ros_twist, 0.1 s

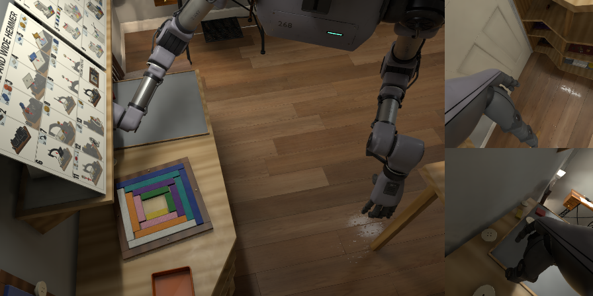R 249 -647 858, 20 -7 -98, -73 -67 -11, 37, tips 16 10 124, 24 81 126, 5 43 74, -11 40 66, -27 38 59. L 223 299 915, -38 -1 -92, -92 -1 38, 96, tips 15 12 123, 26 -105 124, 5 -106 125, -16 -106 122, -40 -102 103. Base. Camera 823 38 1881, -53 -20 -82, -33 95 -3

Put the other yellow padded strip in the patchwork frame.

right_twist: {linear: {x: -0.126, y: -0.181, z: -0.002}, angular: {x: -0.16, y: 0.02, z: 0.00}}
right_gripper: {position: 0.038}
right_thumb: {thumb_x: -0.009, thumb_y: 0.000, thumb_z: 0.000}
right_index: {index_x: -0.003, index_y: 0.018, index_z: -0.002}
right_middle: {middle_x: 0.000, middle_y: 0.000, middle_z: 0.000}
right_ring: {ring_x: 0.000, ring_y: 0.000, ring_z: 0.000}
right_little: {little_x: 0.000, little_y: 0.000, little_z: 0.000}
left_twist: {linear: {x: 0.000, y: 0.000, z: 0.000}, angular: {x: 0.00, y: 0.00, z: 0.00}}
left_gripper: {position: 0.096}
left_thumb: {thumb_x: 0.000, thumb_y: 0.000, thumb_z: 0.000}
left_index: {index_x: 0.000, index_y: 0.000, index_z: 0.000}
left_middle: {middle_x: 0.000, middle_y: 0.000, middle_z: 0.000}
left_ring: {ring_x: 0.000, ring_y: 0.000, ring_z: 0.000}
left_little: {little_x: 0.000, little_y: 0.000, little_z: 0.000}
cmd_vel: {linear: {x: 0.000, y: 0.000}, angular: {z: 0.00}}
